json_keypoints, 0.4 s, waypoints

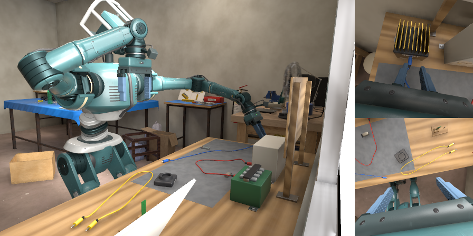R 363 -205 304, 0 0 -100, 0 -100 0, 110. L 642 409 88, 54 -6 -84, -10 -99 0, 30. Base. Camera 904 -834 375, -51 84 -17, 85 52 2
{"right": {"points": [362.6, -205.3, 424.1, 362.6, -140.2, 304.1, 362.6, -270.2, 304.0]}, "left": {"points": [577.3, 415.7, 189.1, 639.7, 384.3, 88.4, 644.9, 433.9, 88.5]}, "base": [0.0, 0.0, 0.000]}

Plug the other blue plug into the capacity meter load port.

{"right": {"points": [362.5, -205.3, 424.1, 362.5, -140.2, 304.1, 362.5, -270.2, 304.1]}, "left": {"points": [499.3, 339.2, 211.9, 542.3, 280.6, 113.2, 569.5, 322.4, 112.9]}, "base": [0.1, 0.0, 0.000]}
